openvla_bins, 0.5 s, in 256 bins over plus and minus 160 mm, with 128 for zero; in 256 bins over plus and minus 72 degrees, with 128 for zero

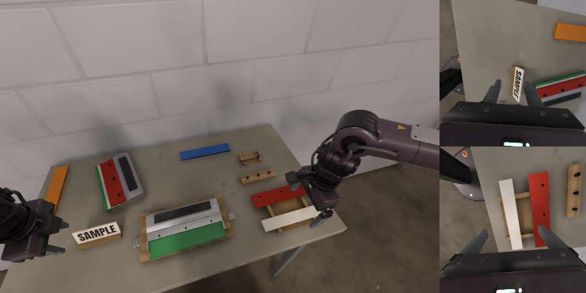R 251 173 575, -5 70 71, -19 -70 68, 110. L -398 228 482, -5 58 81, -28 -79 55, 50. Base. Camera 628, 0 -70 -72

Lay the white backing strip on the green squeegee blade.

132 127 129 129 126 120 255 128 128 128 128 128 128 116 128 128 128
